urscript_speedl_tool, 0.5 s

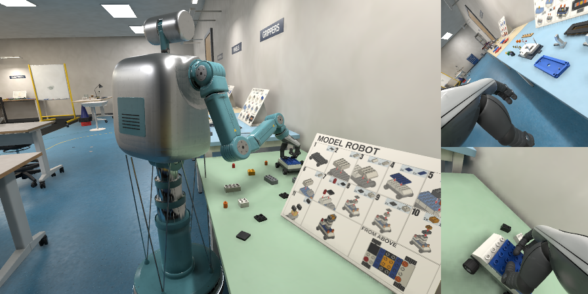R 320 403 1167, -8 100 1, 98 7 19, 9, tips 19 29 107, 19 60 106, 7 46 62. L -297 249 1640, 0 100 1, 3 1 -100, 75, tips 15 -2 124, 23 -92 125, 6 -92 125. Base. Camera 458, -1 27 96, 100 4 0

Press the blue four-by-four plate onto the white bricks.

speedl(in_tool([0.000, 0.000, -0.001, -0.38, 0.00, 0.01]), a=5) # right
rq_move(255) # right
set_thumb([0.000, 0.000, 0.000]) # right
set_index([0.000, 0.000, 0.000]) # right
set_middle([0.000, 0.000, 0.000]) # right
speedl(in_tool([0.000, 0.000, 0.000, 0.00, 0.00, 0.00]), a=5) # left
rq_move(56) # left
set_thumb([0.000, 0.000, 0.000]) # left
set_index([0.000, 0.000, 0.000]) # left
set_middle([0.000, 0.000, 0.000]) # left
set_base([0.000, 0.000, 0.000])
